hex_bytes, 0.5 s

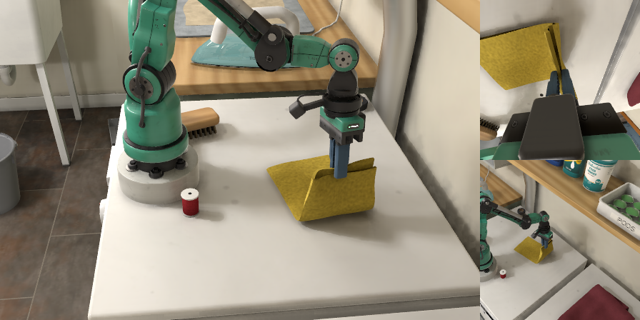R 159 477 665, 5 99 -16, 28 -16 -95, 5. Camera 1428, 1 57 82, 100 -1 0

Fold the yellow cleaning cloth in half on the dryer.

7F23ED798453816801F0F
